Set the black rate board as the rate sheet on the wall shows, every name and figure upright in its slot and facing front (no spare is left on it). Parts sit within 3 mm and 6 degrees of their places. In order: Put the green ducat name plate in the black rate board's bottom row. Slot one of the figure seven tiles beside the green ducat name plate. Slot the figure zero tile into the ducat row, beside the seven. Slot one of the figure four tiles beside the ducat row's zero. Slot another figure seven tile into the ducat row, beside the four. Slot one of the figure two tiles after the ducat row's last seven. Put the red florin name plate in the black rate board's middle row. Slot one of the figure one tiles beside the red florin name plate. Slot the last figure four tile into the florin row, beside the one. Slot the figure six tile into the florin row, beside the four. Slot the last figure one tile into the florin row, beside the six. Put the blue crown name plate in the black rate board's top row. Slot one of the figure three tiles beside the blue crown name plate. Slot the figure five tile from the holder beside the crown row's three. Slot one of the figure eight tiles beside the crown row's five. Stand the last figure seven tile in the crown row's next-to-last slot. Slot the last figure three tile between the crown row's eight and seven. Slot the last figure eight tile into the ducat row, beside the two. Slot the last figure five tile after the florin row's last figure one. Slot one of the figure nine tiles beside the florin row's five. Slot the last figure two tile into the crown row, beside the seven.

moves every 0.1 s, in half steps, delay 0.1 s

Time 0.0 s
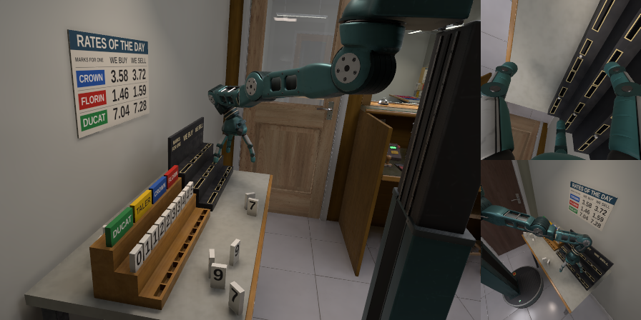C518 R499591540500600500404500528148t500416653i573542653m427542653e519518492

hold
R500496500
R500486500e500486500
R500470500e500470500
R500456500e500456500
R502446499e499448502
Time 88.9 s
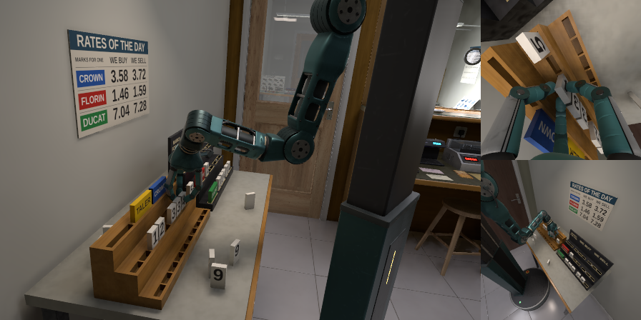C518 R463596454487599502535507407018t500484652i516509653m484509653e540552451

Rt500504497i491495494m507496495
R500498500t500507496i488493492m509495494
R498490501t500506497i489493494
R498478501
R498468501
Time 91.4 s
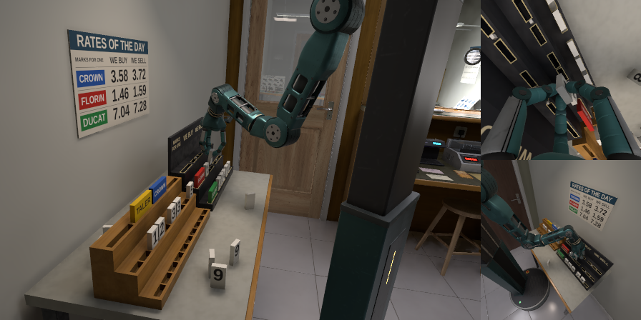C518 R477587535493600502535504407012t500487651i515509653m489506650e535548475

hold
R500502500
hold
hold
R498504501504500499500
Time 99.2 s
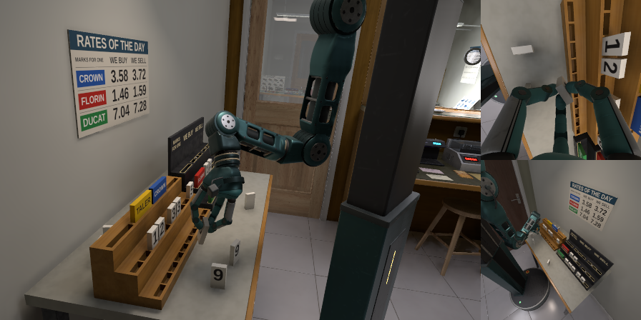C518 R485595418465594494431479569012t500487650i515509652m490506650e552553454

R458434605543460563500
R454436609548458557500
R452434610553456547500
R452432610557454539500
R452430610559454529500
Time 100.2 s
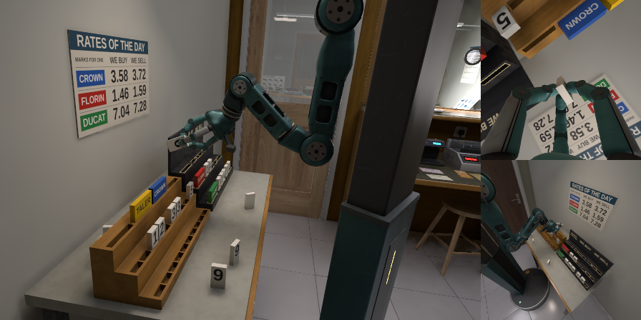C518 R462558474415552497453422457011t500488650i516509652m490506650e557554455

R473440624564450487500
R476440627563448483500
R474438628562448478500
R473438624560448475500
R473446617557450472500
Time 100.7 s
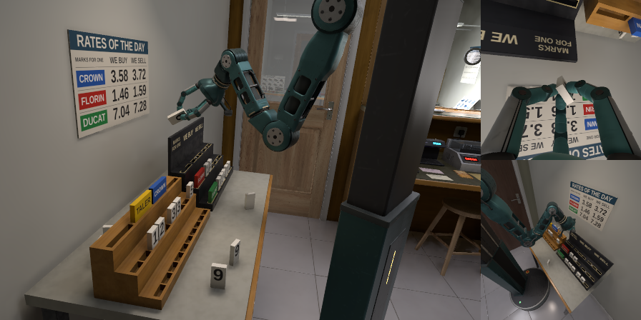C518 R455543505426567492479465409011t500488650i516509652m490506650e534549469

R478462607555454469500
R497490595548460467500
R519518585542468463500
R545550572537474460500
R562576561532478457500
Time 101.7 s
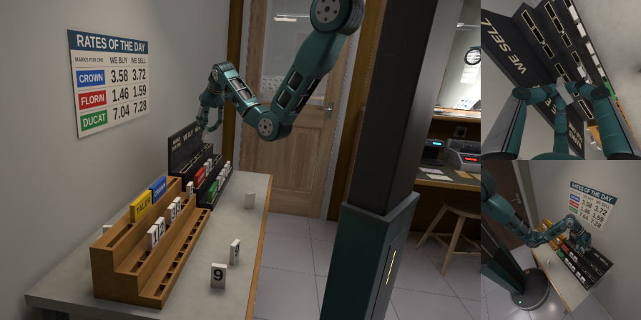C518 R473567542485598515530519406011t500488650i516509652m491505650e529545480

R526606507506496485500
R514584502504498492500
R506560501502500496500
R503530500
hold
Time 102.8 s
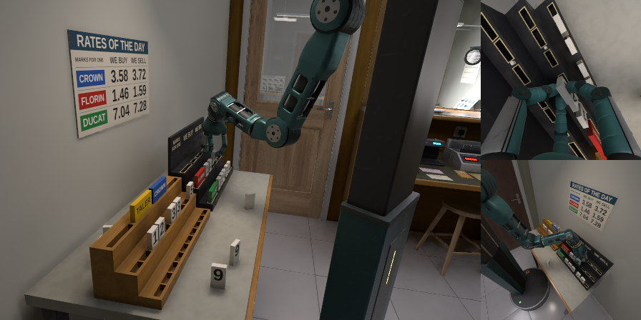C518 R479590545498598517533517407011t500488650i516509652m491505650e535548475

R498516501
R499516498
R498518497500500503500
R499524498501500507500
R500528500500500510500
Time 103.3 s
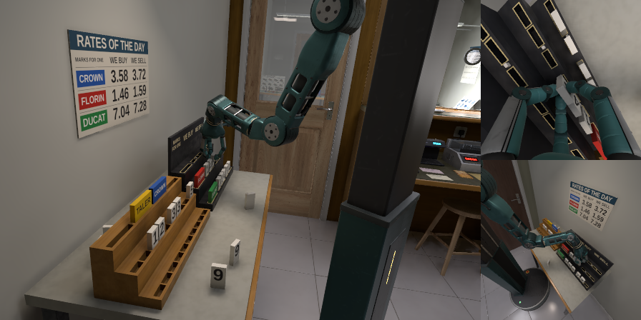C518 R478594545498599516532516407010t500489649i516509652m492505649e533548476

R500518503499500508500
R500510503
R500504503501500502500
hold
Rt500501500
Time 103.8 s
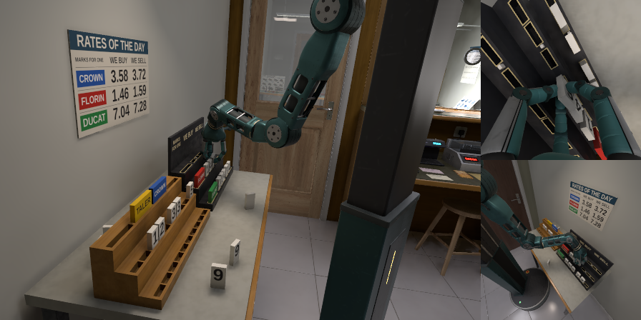C518 R478597545494598517531518407008t500490649i516509652m493504649e535549475

hold
R501496502
R504488502493500501500
R503486507468500505500
R503486513445498511500
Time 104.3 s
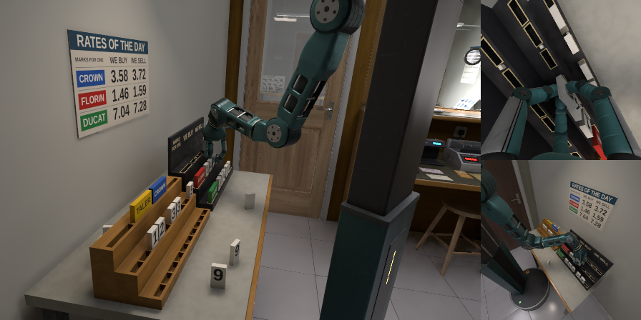C518 R478596545493599513531515406009t500490649i517510653m493504649e536549475

R502490512455496508500
R501494504480498503500
hold
hold
hold
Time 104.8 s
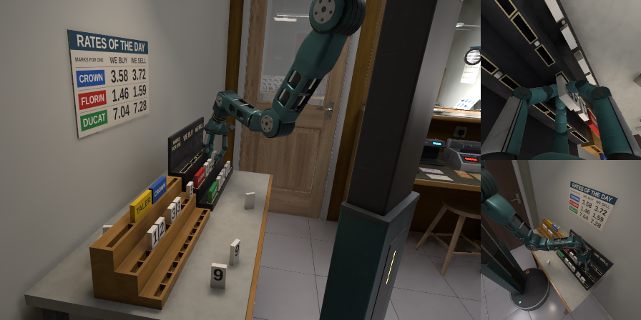C518 R478594546489599488532492406009t500490649i517510653m493504649e532544486

hold
R500504503502498496500
R497506502502498490500
R496510501
R496512498
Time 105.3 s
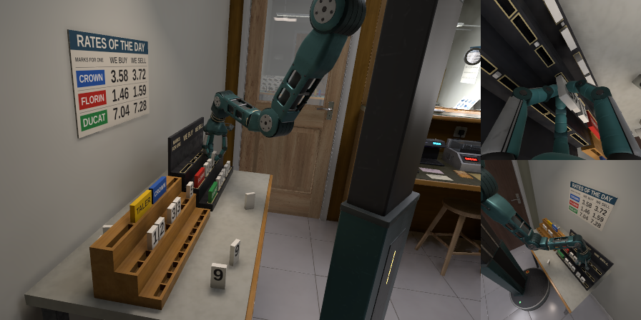C518 R478595546493599489533492406009t500490649i517510653m493504649e531544486

R499512498
R500508500
R501506502
hold
hold
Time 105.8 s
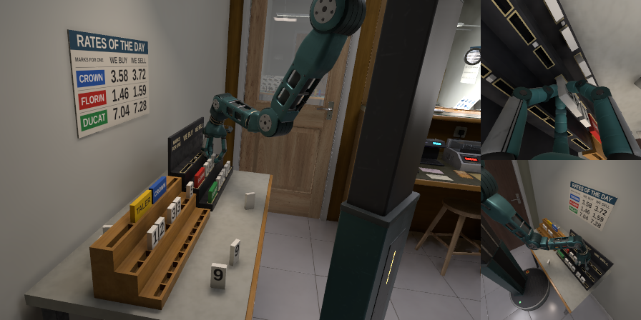C518 R478597546493599489533492406009t500490649i517510653m493504649e531543486

hold
R497506500501500504500
R496512498502500512500
R499514498503500516500
R499510498504500517500
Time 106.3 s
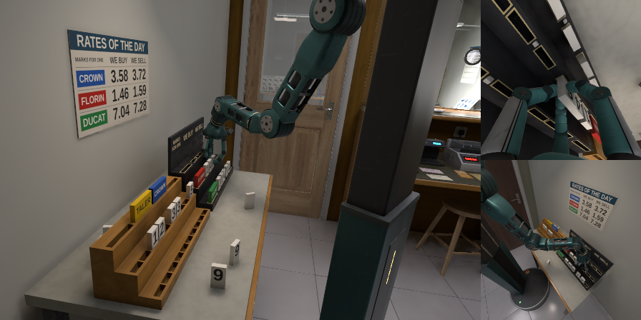C518 R477599546488599489533494406009t500489649i517510653m493504649e532544485

R499506498503500513500t500501500i489494495m502499499
Ri488493494m503498498
Rt500502499i487493494m504498498
hold
R497502500
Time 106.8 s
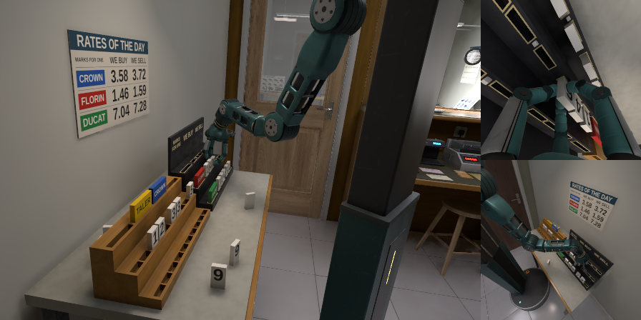C518 R477600546481598491533498406009t500489650i517510653m492504649e535546483

Rt500498500i491495496m500500499
R497500500t500491502i499499498m492505502
R497498500t500487503i504502500m487508503
R498494501t500488502i505503500m487508503
R500484500i505503500m490506501
R502472499m496502500
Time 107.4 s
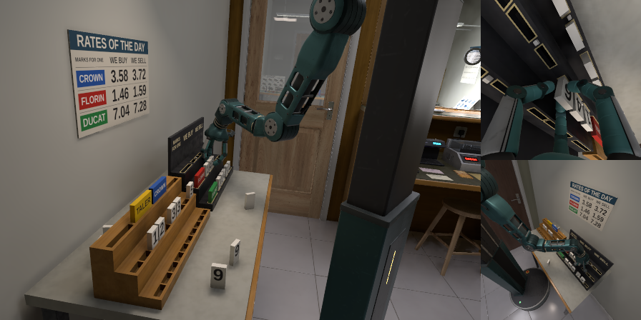C518 R477599546481598491533498406028t500477652i519511652m481511652e535546483

R502462499i501500500
R500460497m501499500
R496464483t500501500
R492472458502500499500
R489480419
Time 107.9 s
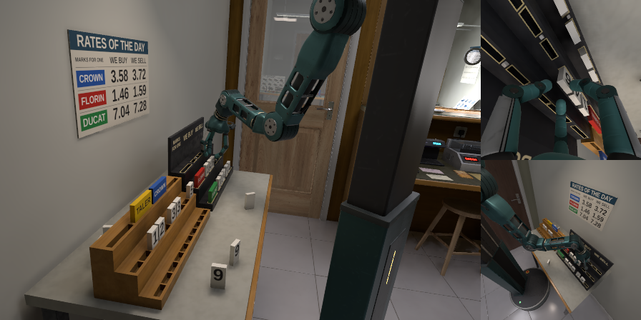C518 R477590544481598491533498406034t500475652i522513652m478513652e535546483

R488484389502500496500
R486492370
R485498366502500499500
R485500366502500499500
R482498366502498499500
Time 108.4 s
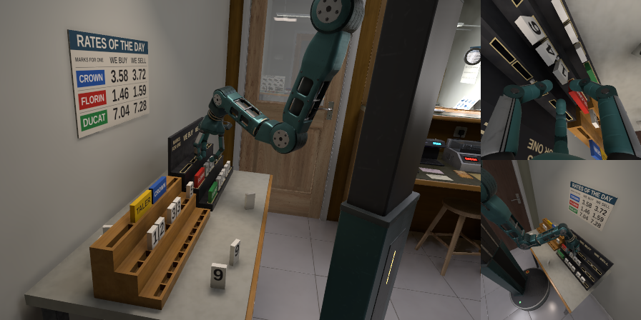C518 R474587517482598494533500406033t500475652i522513652m478513652e540551467

R481496364502498499500
R481498364502500499500
R481502361502500499500
R480506363502500499500
R481506364502500499500
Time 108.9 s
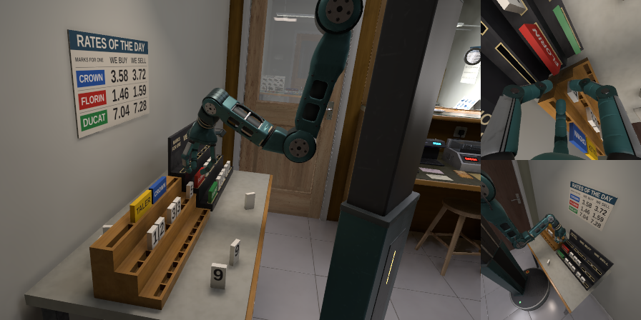C518 R469586482483599497533503406033t500475652i522513652m478513652e546553457

R481504367502500499500
R479498365500498497500
R480496363500498497500
R480500363503500498500
R481504364
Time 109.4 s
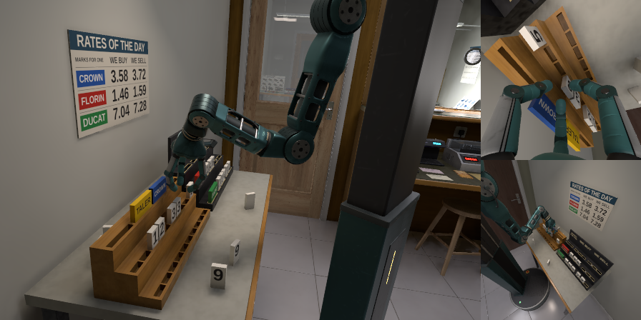C518 R464586447484599500533505406033t500475652i522513652m478513652e539551449

R479506368502498499500
R477506375500498497500
R472508389500498497500
R472510407
R477520439499496498500
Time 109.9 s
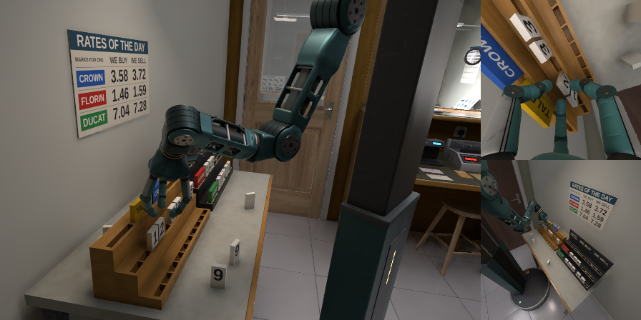C518 R459588413486599503534507406033t500475652i522513652m478513652e526545433

R485530468
R494536489
R498532497
R500520500
hold
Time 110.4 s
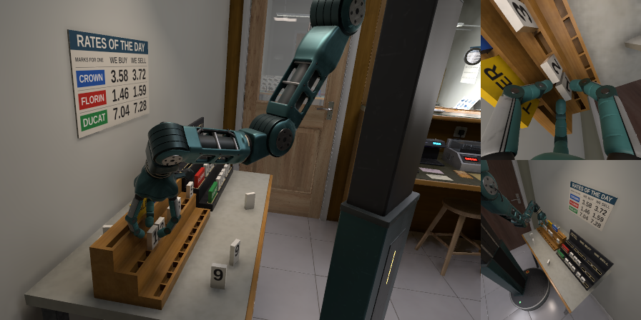C518 R455595404487599502536507407033t500475652i522513652m478513652e521541427

hold
hold
Rt500505500i496497500m504498500
Rt500511500i491495500m509495500
Rt500511500i490494500m510494500
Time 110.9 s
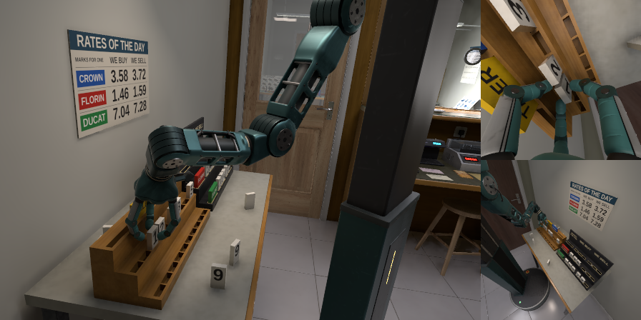C518 R455596404486599502536507407032t500477652i521512652m479512652e521541427

Rt500501499i498499499m502499499
Rt500503498i494497497m505497497
Rt500506496i490494494m508496495
R497496500t500508497i489493494m509495496
R498486501m508495496
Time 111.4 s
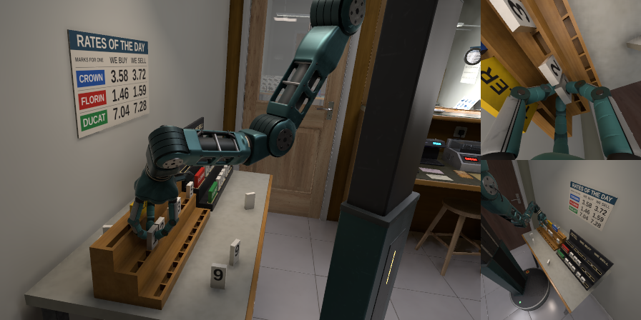C518 R455596404486599502536507407015t500485651i515509652m487508651e521541427

R498474501
R499468498
R496452498498500501500
R493434495494496505500
R481420489483492511500
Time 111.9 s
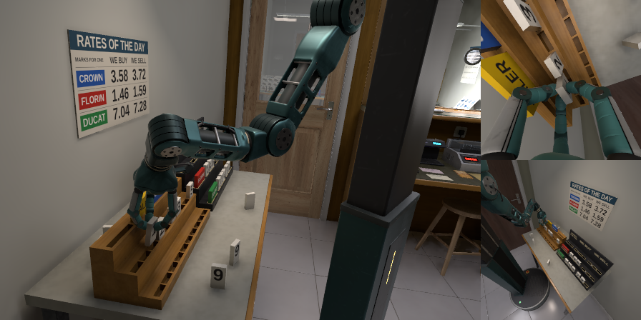C518 R455589404486599501536506407012t500488650i516509652m489506650e521540427

R462414484474486518500
R447426494470484527500
R445448518471484528500
R457468558477488529500
R468476597481490528500
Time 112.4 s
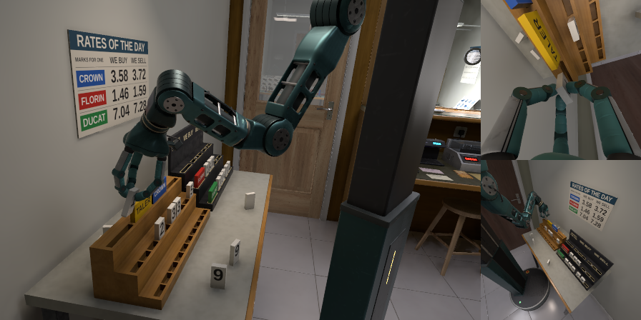C518 R444570403470593479546494411012t500488650i516509652m489506650e521542432

R479480627487494526500
R486478639492498519500
R489476640497500515500
R488472635502502512500
R484472631503504510500
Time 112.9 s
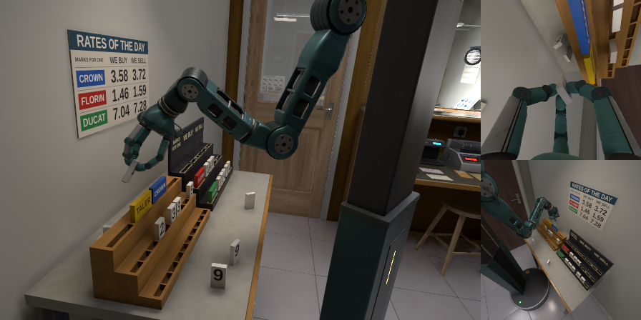C518 R438564434454583467552495415012t500488650i516509652m490506650e529549449

R478468630503506510500
R474464628504506515500
R472458628506506521500
R472458628507508522500
R472458628507512522500
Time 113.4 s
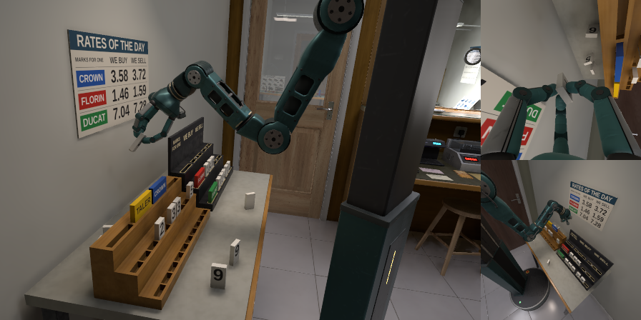C518 R432555468443577472549504413012t500488650i516509652m490506650e527548460

R481462630509512518500
R495472632512512508500
R518480631512514496500
R542488626510512484500
R564494618509510473500
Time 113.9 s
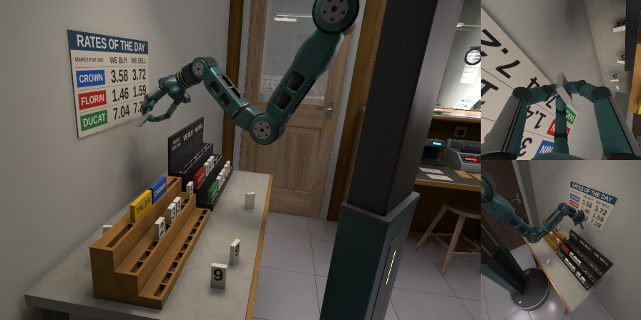C518 R429546502433573484539516409012t500488650i516509652m490506650e523545472

R577496610508508465500
R588500601507506461500
R592508593504504461500
R597516589502504460500
R600522587502502460500
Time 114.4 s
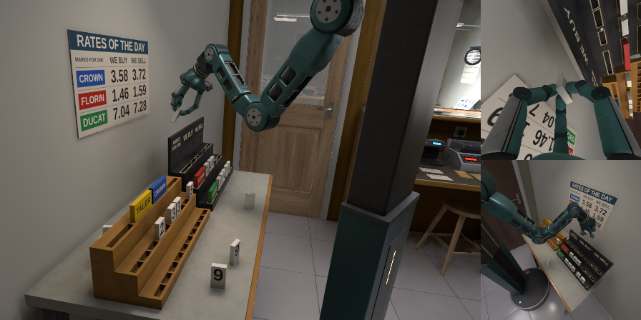C518 R450547530457590493537510408011t500488650i516509652m490506650e520539486

R599540582502502465500
R592564573505502471500
R576588562507502477500
R558604556509502480500
R539614546509502485500
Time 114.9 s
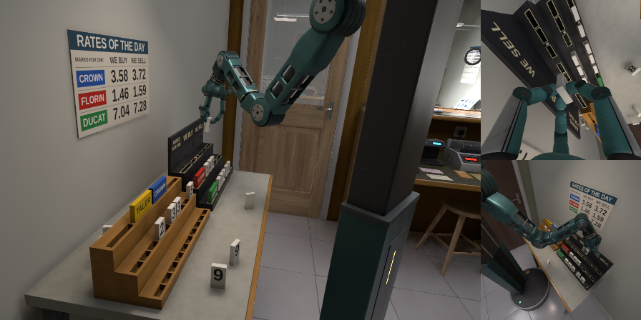C518 R475560551484599495537502407011t500488650i516509652m490506650e526538493

R523622532508502491500
R512608521507502497500
R505578509
R500542503
hold
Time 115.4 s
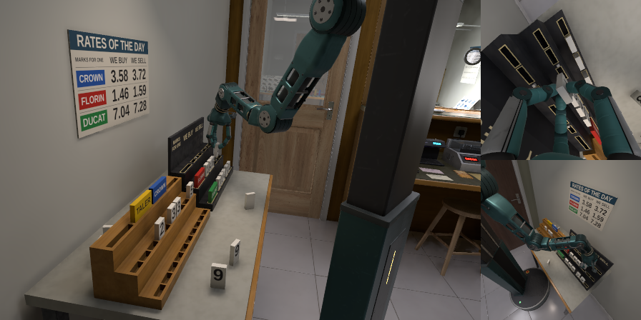C518 R481587559492600500536503407011t500488650i516509652m490506650e531542490

R499502498
hold
hold
R498504501504502502500
R498510501507502502500
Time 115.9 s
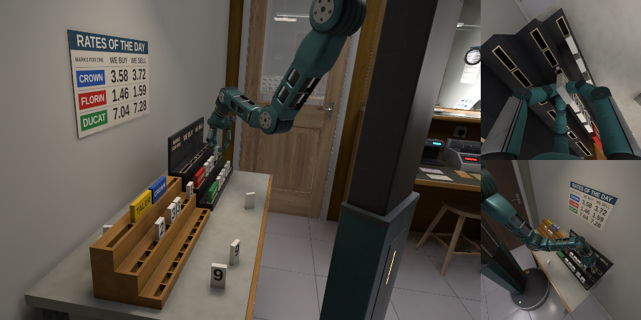C518 R481589559492600501536504407011t500488650i516509652m490506650e531542490

R498512501505500503500
R498510501
R500510503
R500512503
R498514501502500499500
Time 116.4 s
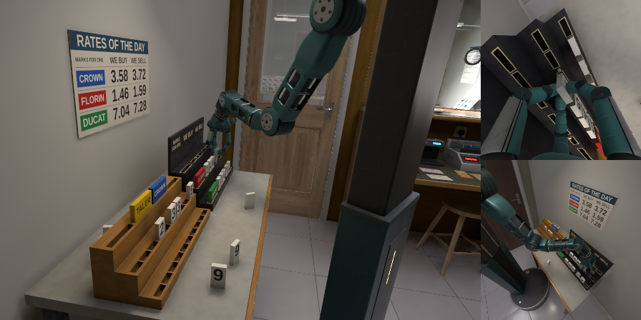C518 R481592560490599505535508407011t500488650i516509652m490506650e532543488

R497516500500500497500
R496518498
R494518499
R497514500
hold
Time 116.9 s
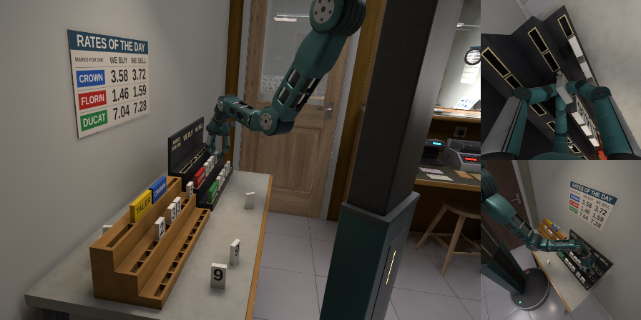C518 R480596560491600505535507407011t500488650i516509652m490506650e532543488

hold
R500502500
R500500500t500499499i493496496m501500499
R501498502t500492501i500500499m494504501
R501494502t500488502i505503500m489506503
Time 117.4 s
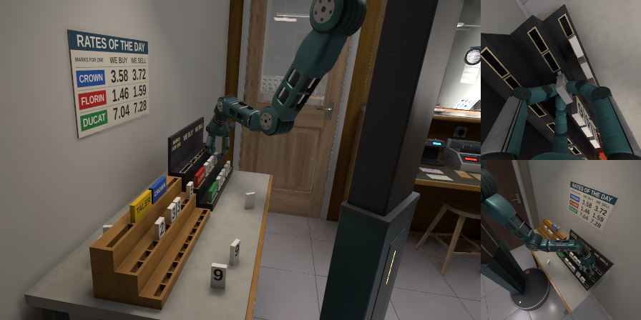C518 R480597560491600505535507407012t500487650i516509652m490506650e532543488

R502476499t500488503i506503501m489507503
R499458493t500493501m492505502
R492450481t500498501m497502501
R483448463
R471448426497500500500
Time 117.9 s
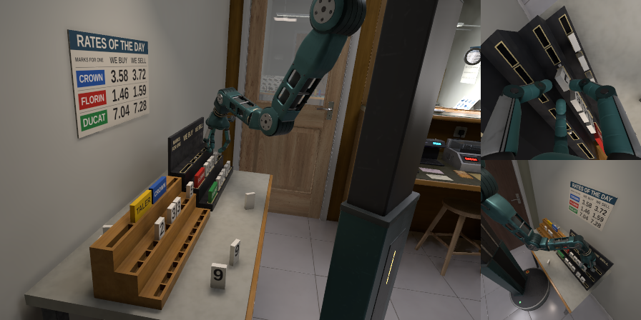C518 R479588557491599505535508407034t500475653i522512653m478513653e531543488

R463446393496500501500
R463446376497500502500
R463446374
R465458369497500500500
R464472365
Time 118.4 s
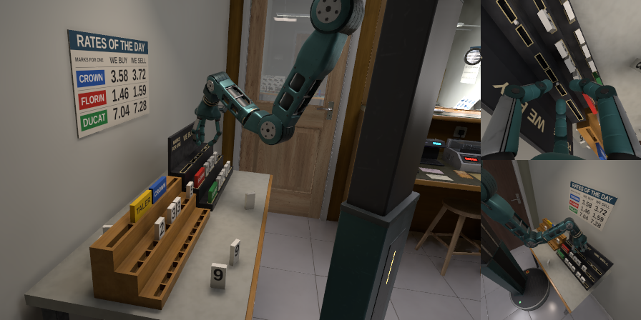C518 R470574529489599504535508407034t500475653i522513653m478513653e531547476

R466484361
R467492360
R467498360499500498500
R467500360
R466502361499500496500
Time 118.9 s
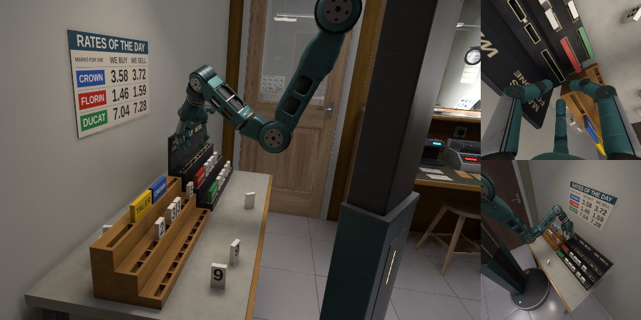C518 R462571493490599504535507407034t500475653i522513653m478513653e529549463

R464502365
R462508369498500497500
R460514370496500498500
R462520376
R468526387496498498500
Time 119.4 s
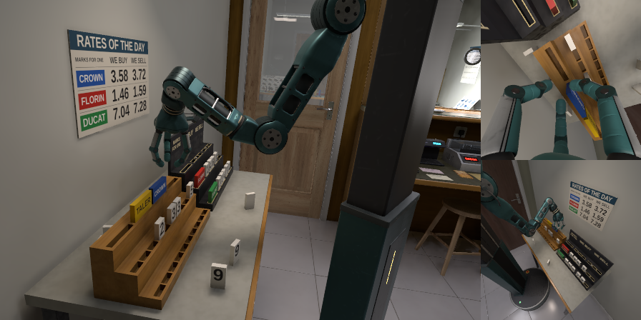C518 R452573458492600503535505406034t500475653i522513653m478513653e522546451

R480534421
R489538458
R499540486
R503538498
R503524500
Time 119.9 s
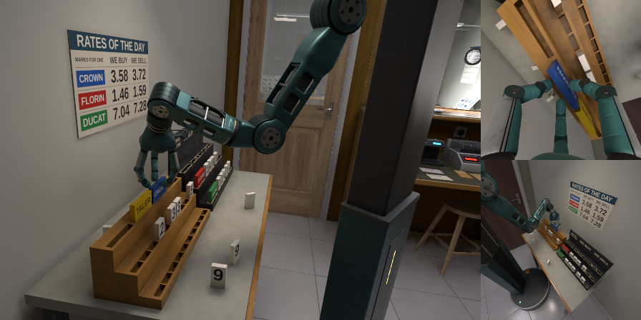C518 R448582443493600502536504407034t500475653i522513653m478513653e519544444

hold
R500500500
hold
Rt500504500i497498500m503498500
Rt500506500i492496500m508495500
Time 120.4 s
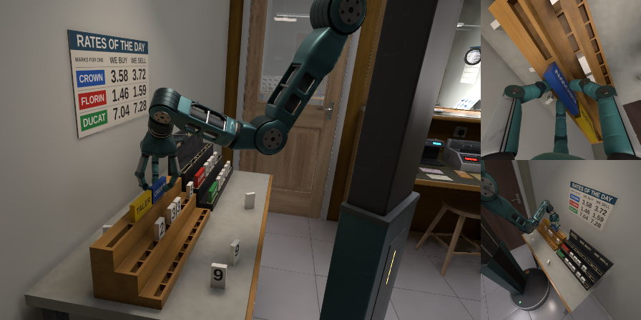C518 R449585443493600501536504407034t500475653i522513653m478513653e520545444

Rt500506500i490494500m510494500
Rt500506499i495497499m505497499
Rt500502499
Rt500507497i491495495m509495495
Rt500513494i483490490m516490490
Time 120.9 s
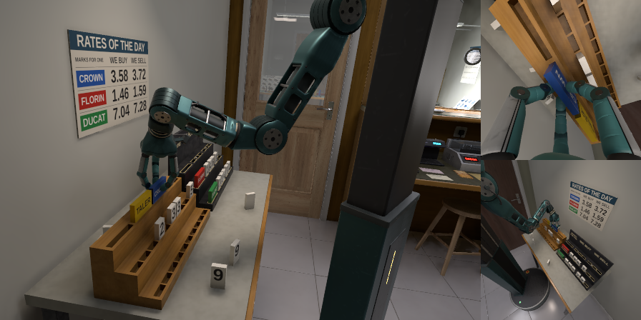C518 R449584443493600501536504407018t500483652i516509653m485508652e520545444

Rt500516492i478487486m521488487
Rm518490488
Rt500509495m515492491
R498496501t500507496m514493491
R497484500m514493491
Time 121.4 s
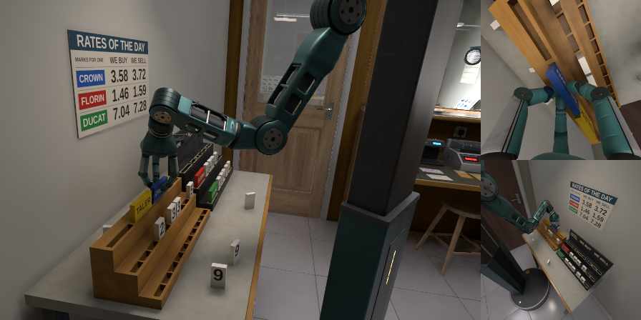C518 R449585443493600501536504407008t500491649i516509653m492505649e520545444

R497470500m514494491
R499460498i477487485m514494491
R501458502m514494491
R508464517t500508495i477487486m514492490
R512470541501500502500
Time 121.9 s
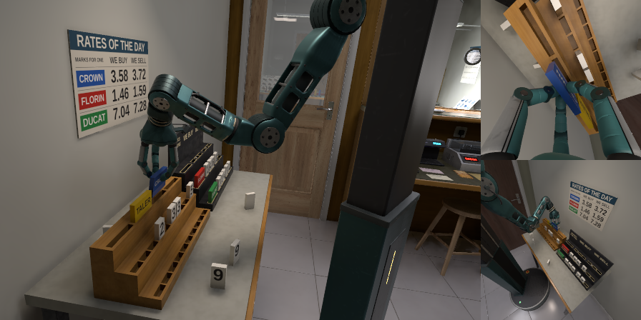C518 R449576444493600501536504407008t500491649i516509653m492505649e518544444

R521480578501502502500
R527488607501502504500
R530494624501502504500
R531496631501500504500
R528500631502500503500
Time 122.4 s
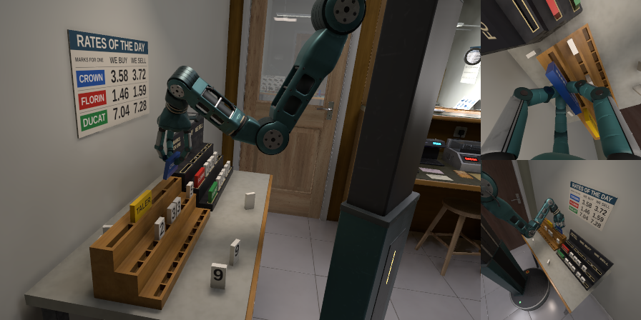C518 R455572468490599502535505406007t500491648i516509653m492504649e524547452

R524506629502500503500
R516510623501498502500
R510516612
R507520579
R504522543
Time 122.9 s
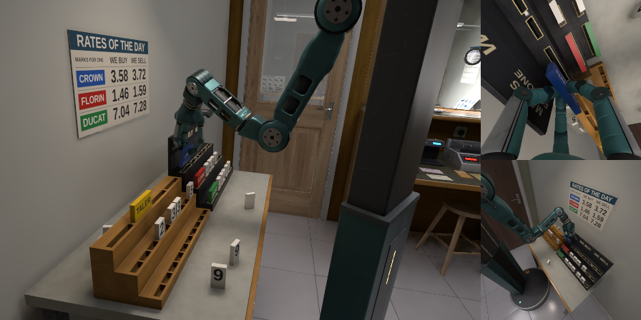C518 R459575499488599502536506407007t500492648i516509653m492504649e528548464

R501514514500500500500
hold
hold
hold
R498510504499502496500
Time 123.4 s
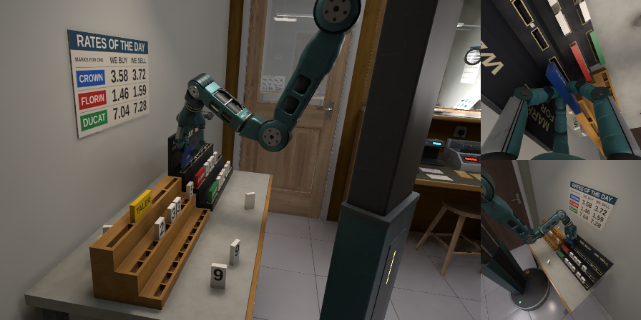C518 R460577503488599502536506407007t500492648i516509653m492504649e529548465

R498520507497504493500
R499520506
R500516503499502498500
R500514500
R500514500501500504500
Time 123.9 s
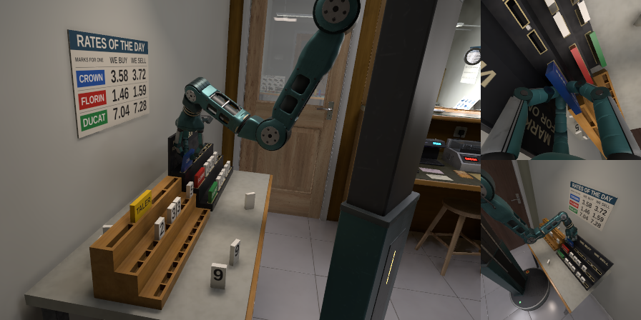C518 R459581504492600500534503406007t500492648i516509653m492504649e528548466

R501516502503500510500
R501518502503500516500
R500512500502500512500
hold
hold
